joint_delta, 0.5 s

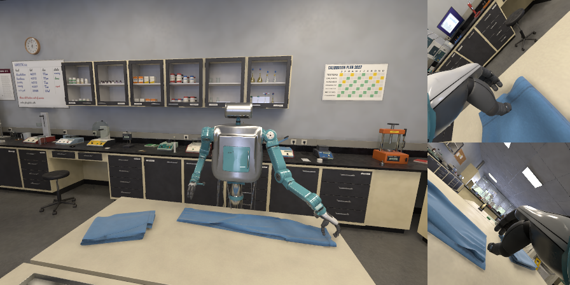R joints -55 13 9 104 4 29 12, 198 -333 93, 65 0 -76, 76 0 65, 32, tips 15 23 124, 21 70 125, 4 70 125. L joints 20 17 26 60 -28 -66 68, 397 585 42, 0 0 -100, -2 -100 0, 44, tips 15 -17 124, 21 -76 125, 4 -76 125. Torso joints 461. Base. Camera 1576 92 778, -97 -18 -18, -18 98 1

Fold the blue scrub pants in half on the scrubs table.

R499506499503500499503501t500499500i500501500m500502500 L491499504538508475480501t500500500i500500500m500500500
